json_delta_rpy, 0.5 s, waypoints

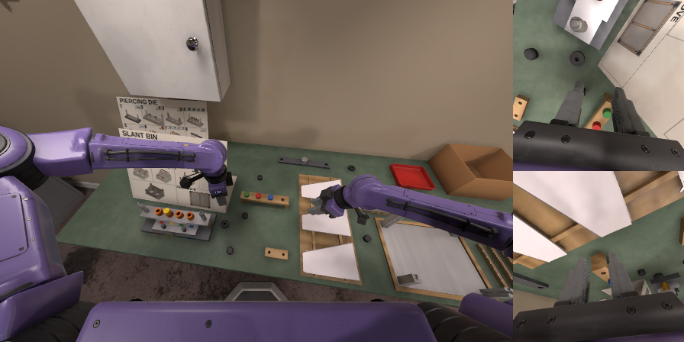R 413 -210 94, 22 42 -88, -88 47 0, 30. L 433 123 136, 0 1 -100, 98 21 0, 41. Base. Head 0 52. Camera 125 0 675, 62 0 -79, 0 -100 0

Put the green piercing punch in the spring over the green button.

{"right": {"position": {"x": 0.0, "y": 0.0, "z": -0.2}}, "left": {"position": {"x": 57.9, "y": -82.1, "z": -46.7}, "rotation": {"roll": -0.6, "pitch": -0.2, "yaw": 0.0}}}
